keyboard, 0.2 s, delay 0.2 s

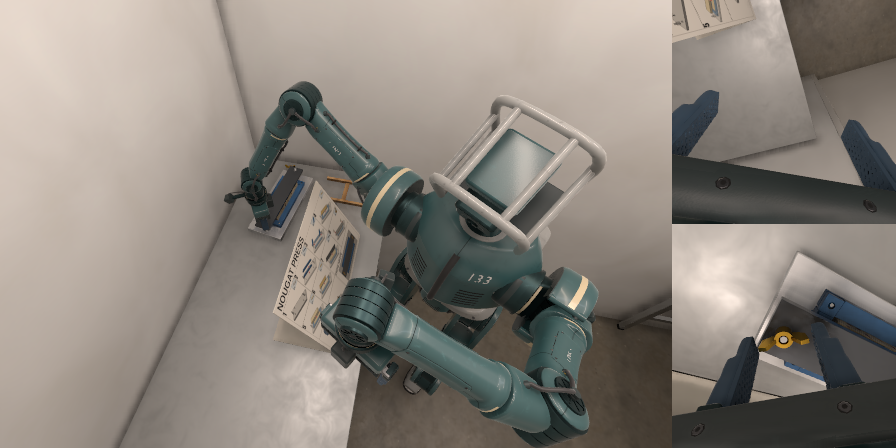R -243 991 673, 0 100 0, -33 0 94, 48. L 35 619 149, 0 100 0, 74 0 -67, 110. Base. Camera 1073, 0 83 55, 100 0 0

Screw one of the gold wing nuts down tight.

R> x40
